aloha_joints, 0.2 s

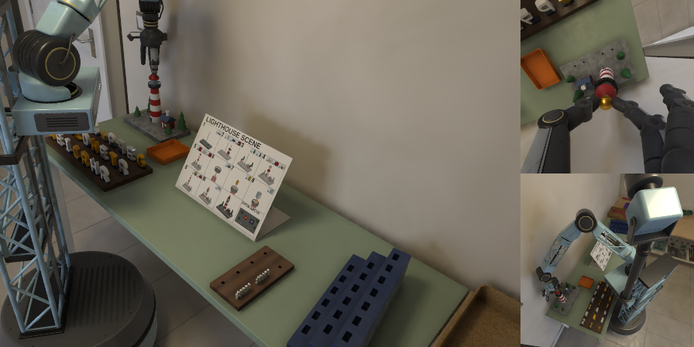R joints -40 43 32 102 -31 45 -10, 364 601 281, 0 0 -100, -13 99 0, 19, tips 0 -25 176, 30 97 175, 0 17 178, -30 97 175. Torso joints 641. Base. Camera 331 -1312 951, 24 81 -54, 97 -24 8
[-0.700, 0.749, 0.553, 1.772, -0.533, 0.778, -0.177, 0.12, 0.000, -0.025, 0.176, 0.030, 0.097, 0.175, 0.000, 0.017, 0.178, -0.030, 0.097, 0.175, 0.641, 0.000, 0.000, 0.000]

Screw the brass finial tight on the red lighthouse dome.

[-0.699, 0.749, 0.554, 1.772, -0.535, 0.778, -0.182, 0.03, 0.000, -0.022, 0.176, 0.030, 0.097, 0.175, 0.000, 0.013, 0.177, -0.030, 0.098, 0.175, 0.641, 0.000, 0.000, 0.000]
